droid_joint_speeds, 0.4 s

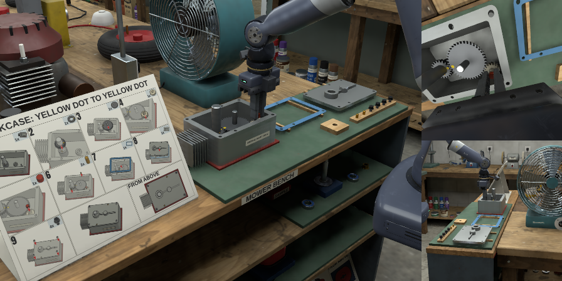R joints -3 39 82 0 58 15, 541 23 100, 1 0 -100, -22 -98 0, 12. Torso joints 528. Base. Camera -48 1046 653, 52 -71 -48, -81 -59 0

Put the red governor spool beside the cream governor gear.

[0.00, -0.01, -0.02, 0.00, 0.03, 0.00, 1.00, 0.000, 0.000, 0.000, 0.000]
